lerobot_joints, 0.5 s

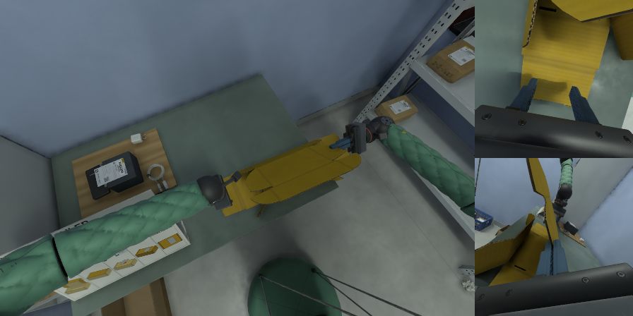R joints -6 37 -7 93 -53 80 -145, 565 -318 929, 4 100 0, 68 -3 73, 2. L joints 71 41 -116 110 54 -46 -11, 602 101 849, 10 -25 -96, -99 7 -13, 57. Torso joints 914. Base. Camera 393 127 1655, 37 -14 -92, -43 -90 -3
{"right_j1.pos": -6.1, "right_j2.pos": 37.3, "right_j3.pos": -6.8, "right_j4.pos": 93.2, "right_j5.pos": -52.7, "right_j6.pos": 80.4, "right_j7.pos": -145.1, "right_grip.pos": 2, "left_j1.pos": 71.0, "left_j2.pos": 41.0, "left_j3.pos": -115.7, "left_j4.pos": 110.4, "left_j5.pos": 54.5, "left_j6.pos": -46.3, "left_j7.pos": -11.2, "left_grip.pos": 52, "t1.pos": 914.2, "forward.pos": 0.0, "left.pos": 0.0, "turn_left.pos": 0.0}

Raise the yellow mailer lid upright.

{"right_j1.pos": -6.0, "right_j2.pos": 37.2, "right_j3.pos": -6.8, "right_j4.pos": 93.1, "right_j5.pos": -52.7, "right_j6.pos": 80.4, "right_j7.pos": -145.3, "right_grip.pos": 0, "left_j1.pos": 66.8, "left_j2.pos": 44.5, "left_j3.pos": -111.1, "left_j4.pos": 110.1, "left_j5.pos": 49.2, "left_j6.pos": -29.3, "left_j7.pos": -14.8, "left_grip.pos": 36, "t1.pos": 914.3, "forward.pos": 0.0, "left.pos": 0.0, "turn_left.pos": 0.0}
